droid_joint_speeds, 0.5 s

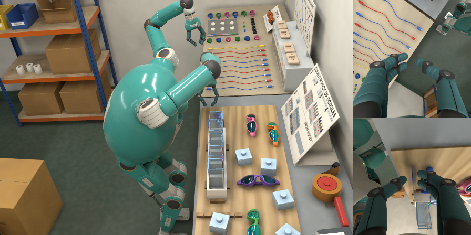R joints 140 -4 -93 75 121 -101 100, 285 129 59, 1 -53 -85, 100 2 0, 22, tips 0 -20 145, 12 19 146, -12 19 147. L joints 125 140 -57 130 -53 111 -122, 228 422 268, 18 0 -98, -85 -50 -16, 16, tips 0 17 145, 12 -16 146, -12 -16 147. Torso joints 408. Base. Camera 397 -1496 1220, -14 78 -60, 99 10 -11

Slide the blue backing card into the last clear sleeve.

[-0.06, 0.03, -0.05, 0.11, -0.04, 0.07, 0.05, 0.90, 0.000, 0.006, 0.000, 0.000, -0.009, 0.000, 0.000, -0.011, 0.000, 0.00, 0.00, 0.00, 0.00, 0.00, 0.00, 0.00, 0.87, 0.000, 0.000, 0.000, 0.000, 0.000, 0.000, 0.000, 0.000, 0.000, 0.000, 0.000, 0.000, 0.000]
